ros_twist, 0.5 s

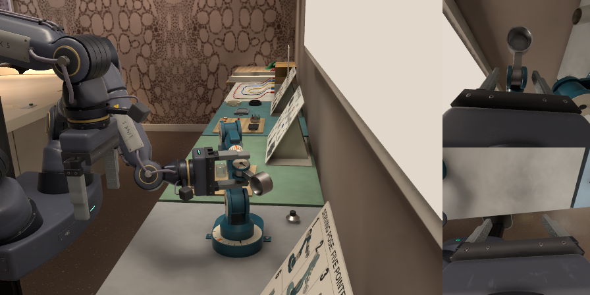R 407 -343 1167, 0 0 -100, 0 -100 0, 110. L 615 -9 1095, 96 28 0, -7 25 -97, 70. Base. Camera 708 -935 1443, -15 94 -30, 99 15 -3

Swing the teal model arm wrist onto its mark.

right_twist: {linear: {x: 0.000, y: 0.000, z: 0.000}, angular: {x: 0.00, y: 0.00, z: 0.00}}
right_gripper: {position: 0.110}
left_twist: {linear: {x: 0.001, y: 0.001, z: 0.001}, angular: {x: 0.00, y: 0.01, z: 0.00}}
left_gripper: {position: 0.030}
cmd_vel: {linear: {x: 0.000, y: 0.000}, angular: {z: 0.000}}
